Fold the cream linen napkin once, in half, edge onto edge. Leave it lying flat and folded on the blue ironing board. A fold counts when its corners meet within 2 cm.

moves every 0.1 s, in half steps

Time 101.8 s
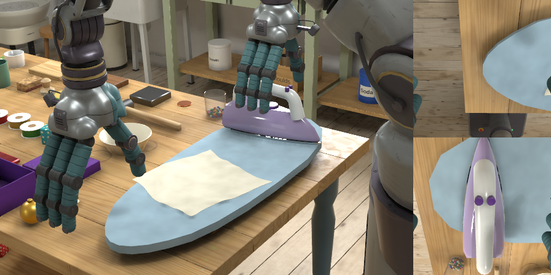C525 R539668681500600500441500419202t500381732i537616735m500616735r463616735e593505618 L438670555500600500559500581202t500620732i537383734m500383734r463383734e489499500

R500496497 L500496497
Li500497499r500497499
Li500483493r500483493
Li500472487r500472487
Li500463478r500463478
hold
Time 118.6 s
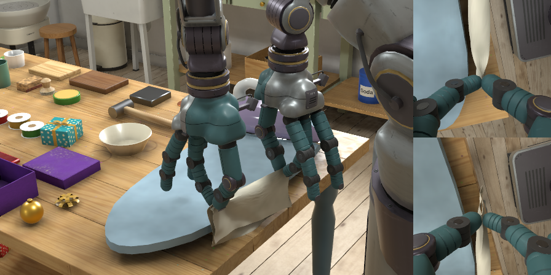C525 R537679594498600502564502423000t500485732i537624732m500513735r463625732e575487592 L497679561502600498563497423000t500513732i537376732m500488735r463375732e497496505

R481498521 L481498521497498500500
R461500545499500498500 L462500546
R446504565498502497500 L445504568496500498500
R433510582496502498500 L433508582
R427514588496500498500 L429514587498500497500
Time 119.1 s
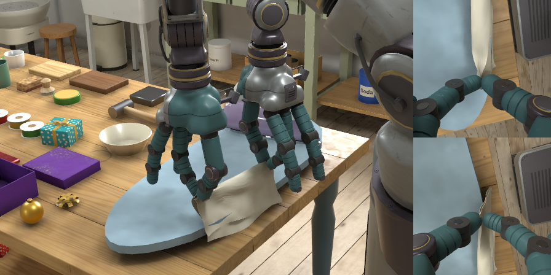C525 R526681606501600500563500423000t500485732i537624732m500513735r463625732e579495603 L486680574503600495563494423000t500513732i537376732m500488735r463375732e491505509

R426518589497500500500 L427520588e461590532
R429522587498502501500 L426524586499500498500e468598537
R433530582498502501500 L432530580
R438532575 L438532575501500502500
R449530563501500502500 L449532563501500502500
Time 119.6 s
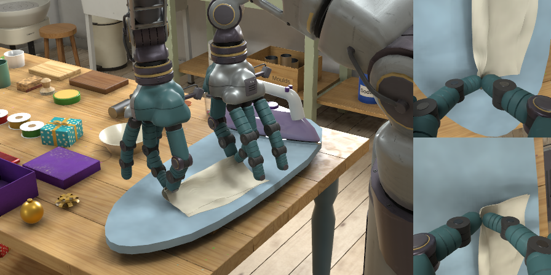C525 R509688628505600495563493423000t500485732i537624732m500513735r463625732e576515616 L469687595507599491563488423000t500513732i537376732m500488735r463375732e484529519

R458524549 L458526549
R473518531 L472518530
R483510517 L484510516
L495502506
hold
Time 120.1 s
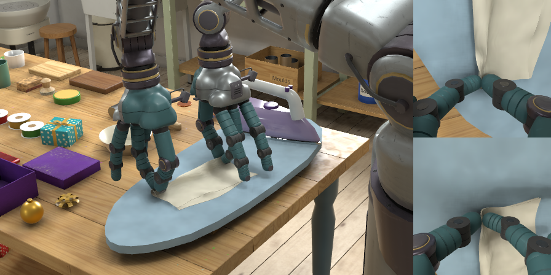C525 R502693636504600495563494423000t500485732i537624732m500513735r463625732e573524619 L462692603507599490563488423000t500513732i537376732m500488735r463375732e484540524

hold
hold
hold
hold
R499496498t500509496i500504498m500486494r500503499 L499496498t500491495i500496498m500514493r500497498
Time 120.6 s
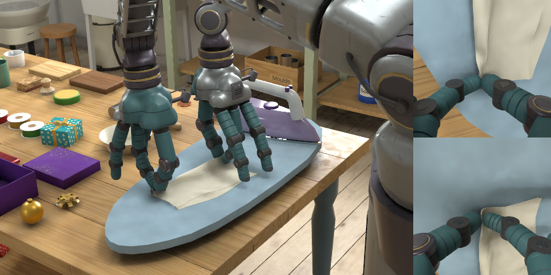C525 R502693636503600496563495423000t500485732i537624732m500513735r463625732e573523619 L462692603506599491563489423000t500513732i537376732m500488735r463375732e484540524

R497496500t500496498i500519490m500501497r500518491 L497496500t500505498i500482491m500499497r500481490
R497494500t500482499i500529483m500517499r500522488 L497494502t500520499i500474485m500482499r500472483
R498492501t500477500i500528482m500523500r500528483 L497492502t500524500i500471482m500476500r500467478
R497484502t500480501i500521485m500522502r500523484 L498484501t500521501i500476483r500477483
R497474502i500514489m500511501r500517486 L499474498i500485488r500488491
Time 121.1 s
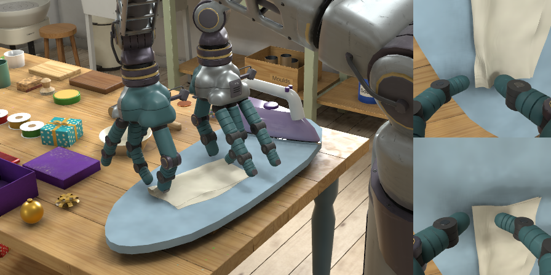C525 R501691637503600496563495423042t500464732i537660711m500534734r463658712e573523619 L461691604506599491563489423042t500536732i537340711m500466734r463339709e484540524

R500454500501500502500t500496500r500507493 L498454497503500500500i500493494r500495496
R504434499504500502500r500506494 L498434494504500502500
R514412495505500504500r500504496 L501412484505500504500
R522400487505500504500r500504497 L508400473505500504500
R533402481505500504500 L511402463505500504500e500422451
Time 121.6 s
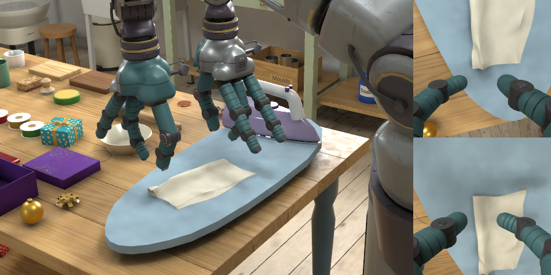C525 R504672636500600500563501422046t500462732i537664707m500536734r463659711e580509615 L461672601503600496563495423047t500539732i537336707m500464734r463336707e486524517

R534414479504500502500r500506494 L514414461504500502500
R528440480501500502500r500504496 L510440469503498500500
R516462488500500500500 L507462478
R508484494 L502484489499500498500
hold
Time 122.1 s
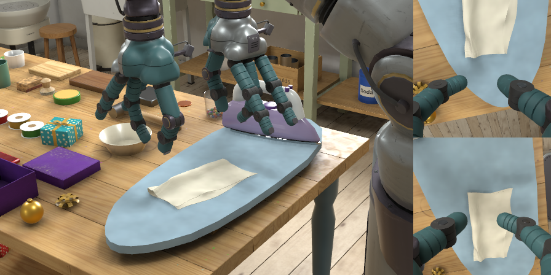C525 R509661634498600503563503423046t500462732i537664707m500536734r463664707e589496609 L463661596501600499564499423047t500539732i537336707m500464734r463336707e487510508

hold
hold
hold
hold
hold
R502496496
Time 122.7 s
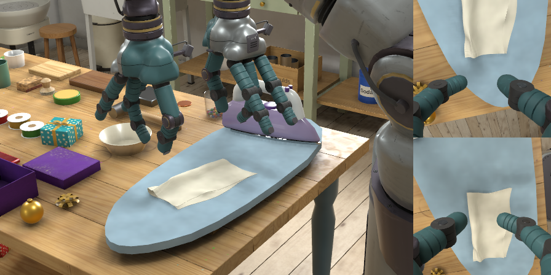C525 R509661634498600502563503423046t500462732i537664707m500536734r463664707e589497610 L463661596502600498564498423047t500539732i537336707m500464734r463336707e486510508

hold
hold
hold
hold
hold
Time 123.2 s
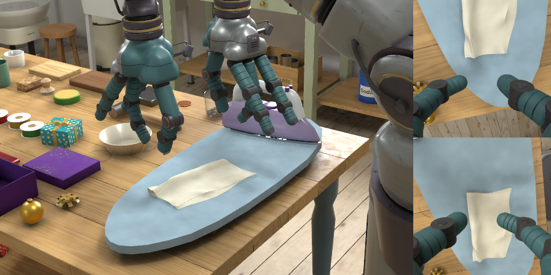C525 R509661633498600502563503423046t500462732i537664707m500536734r463664707e589496610 L463661596502600498564498423047t500539732i537336707m500464734r463336707e486510508

hold
hold
hold
hold
hold
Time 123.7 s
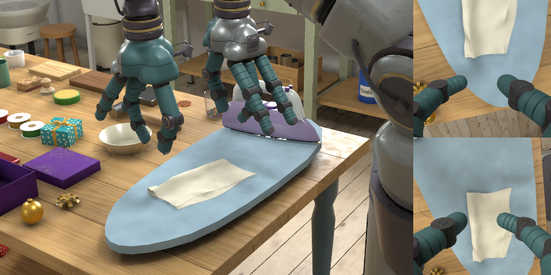C525 R509661633498600502563503423046t500462732i537664707m500536734r463664707e589496610 L463661596502600498564498423047t500539732i537336707m500464734r463336707e486510508

done
